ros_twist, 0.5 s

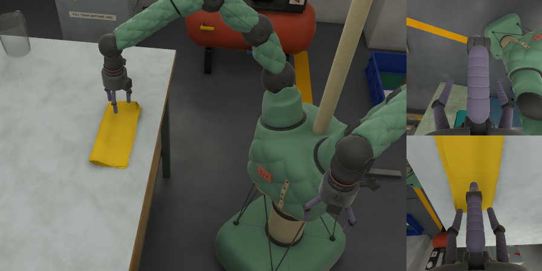R 487 -501 903, 0 -1 -100, 97 -26 0, 63. L 369 301 1046, 0 0 -100, 0 -100 0, 102. Camera 1048 569 2027, -46 -50 -73, -77 64 4

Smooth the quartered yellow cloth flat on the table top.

right_twist: {linear: {x: -0.007, y: -0.002, z: -0.050}, angular: {x: 0.00, y: 0.00, z: 0.00}}
right_gripper: {position: 0.063}
left_twist: {linear: {x: 0.001, y: -0.001, z: 0.000}, angular: {x: 0.00, y: 0.00, z: 0.00}}
left_gripper: {position: 0.102}
